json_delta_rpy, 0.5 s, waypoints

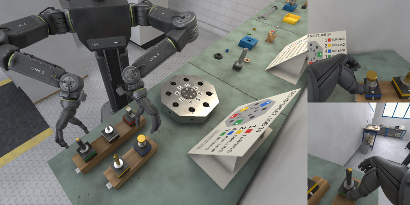R 616 -155 163, 47 30 -83, 53 -85 0, 68, tips 13 -1 104, 18 80 105, 3 80 105, -10 80 102, -24 81 89. L 634 100 174, 50 -29 -82, -61 -79 -9, 48, tips 12 -9 104, 18 -70 105, 3 -70 105, -10 -71 102, -23 -69 93. Base. Camera 957 53 720, -62 15 -77, 23 97 1

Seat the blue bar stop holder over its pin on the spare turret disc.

{"right": {"position": {"x": 0.5, "y": 0.0, "z": -0.4}, "grip": 0.86, "thumb": {"thumb_x": 0.1, "thumb_y": -0.5, "thumb_z": 0.1}, "index": {"index_x": 0.0, "index_y": 0.5, "index_z": 0.4}, "middle": {"middle_x": -0.1, "middle_y": 0.7, "middle_z": 0.0}, "ring": {"ring_x": 0.0, "ring_y": -0.2, "ring_z": 0.0}, "little": {"little_x": 0.0, "little_y": 0.3, "little_z": 0.4}}, "left": {"position": {"x": 29.1, "y": -21.5, "z": -37.4}, "rotation": {"roll": 0.0, "pitch": -0.3, "yaw": -0.2}, "grip": 0.59, "thumb": {"thumb_x": 0.1, "thumb_y": 0.2, "thumb_z": 0.0}, "index": {"index_x": -0.1, "index_y": 0.3, "index_z": -0.3}, "ring": {"ring_x": 0.0, "ring_y": 0.1, "ring_z": 0.0}, "little": {"little_x": -0.8, "little_y": -3.2, "little_z": -1.1}}, "base": {"forward": 0.3, "left": 0.7, "turn_left": -0.1}}
